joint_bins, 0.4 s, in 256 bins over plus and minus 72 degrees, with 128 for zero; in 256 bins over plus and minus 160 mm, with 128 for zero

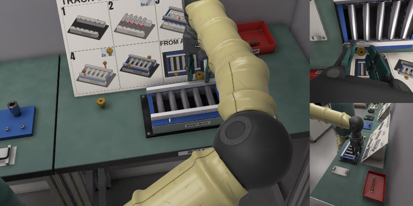R joints 121 19 67 87 119 81 21, 780 28 934, 0 -2 -100, -62 79 -2, 35. Torso joints 432. Camera 219 -543 1700, 38 55 -74, 77 -63 -7

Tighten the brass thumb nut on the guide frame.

125 129 132 128 124 130 98 80 128
